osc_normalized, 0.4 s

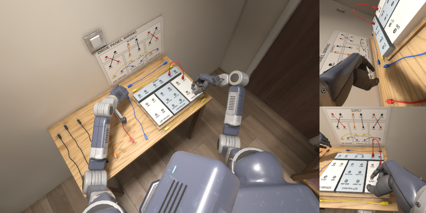R 539 -278 120, -6 57 -82, 100 8 -1, 10, tips 15 29 125, 15 65 126, 6 43 74, -10 40 66, -21 39 60. L 661 110 82, 53 17 -83, -47 87 -12, 11, tips 15 -28 125, 15 -65 125, 6 -43 74, -10 -41 66, -22 -39 59. Base. Camera 92 40 957, 44 -12 -89, -32 -95 -3

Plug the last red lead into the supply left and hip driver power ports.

[0.000, 0.002, 0.001, 0.000, 0.000, 0.000, 0.80, 0.000, 0.000, 0.000, 0.000, 0.000, 0.000, 0.000, 0.000, 0.000, 0.000, 0.000, 0.000, 0.000, 0.000, 0.000, 0.076, 0.351, -0.172, 0.262, -0.308, -0.174, 0.77, 0.000, 0.000, 0.000, 0.000, 0.000, 0.000, 0.000, 0.000, 0.000, 0.000, 0.000, 0.000, 0.000, 0.000, 0.000, 0.000, 0.000, 0.000]
